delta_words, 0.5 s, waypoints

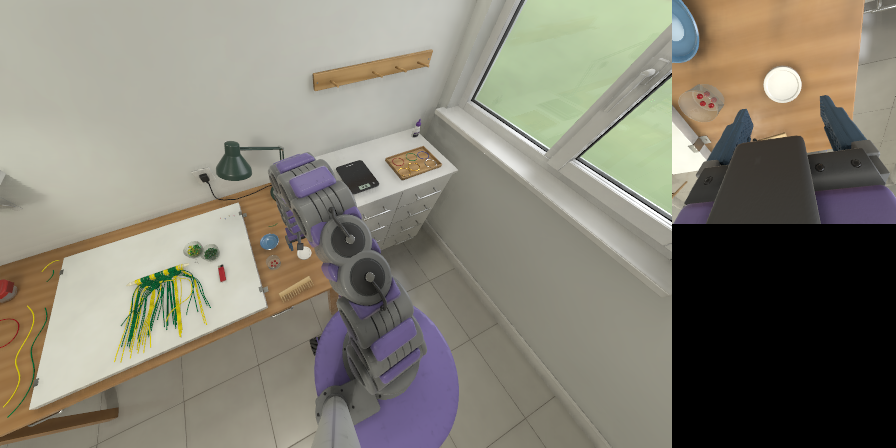R -149 878 474, 1 100 0, 92 -1 38, 87. Camera 981, 0 84 55, 100 0 0

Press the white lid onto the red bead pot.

R left 2 down 26 tipaway 0
